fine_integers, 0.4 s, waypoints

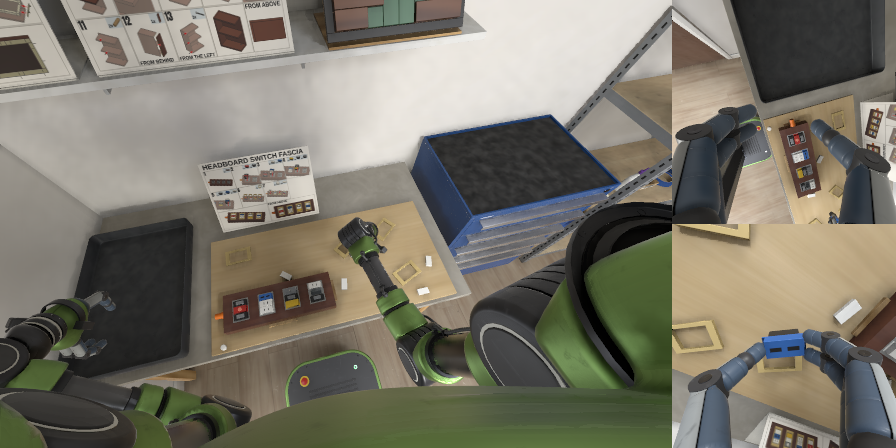R 485 -213 118, 0 0 -100, -59 81 0, 40, tips 0 -28 145, 12 29 146, -12 29 147. L 336 464 380, 20 14 -97, 93 -33 14, 59, tips 0 39 145, 12 -38 147, -12 -38 146. Base. Head -14 59. Camera 98 -16 1010, 50 -12 -86, -24 -97 0
48490,-21278,11802,-9775,29827,22,3956,0,-2804,14542,1151,2853,14639,-1151,2871,14657,33576,46384,38045,-25289,-18206,-3890,5946,0,3880,14549,1151,-3790,14683,-1151,-3762,14649,0,0,0,-2426,10288

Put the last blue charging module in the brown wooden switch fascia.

44429,-8660,11747,-3297,31285,4,3649,0,-2703,14544,1151,2657,14638,-1151,2777,14656,33566,46437,38028,-25439,-18087,-3815,5946,0,3854,14552,1152,-3803,14685,-1152,-3795,14653,0,-20,-3,-2398,10290
